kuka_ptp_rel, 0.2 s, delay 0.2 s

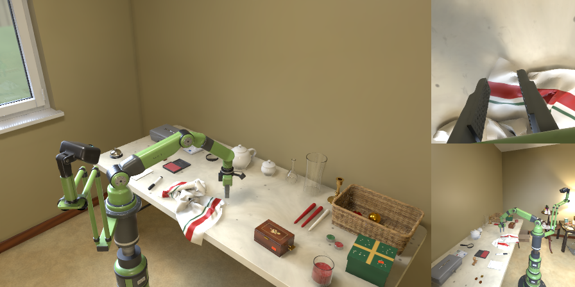R joints -27 67 62 -16 60 12, 481 246 60, -1 0 -100, -2 -100 0, 40. Camera 363 -1301 1153, 3 89 -45, 100 -4 0

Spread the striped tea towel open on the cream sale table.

PTP_REL {A1 0.03, A2 2.12, A3 -1.00, A4 0.37, A5 -1.50, A6 0.35}
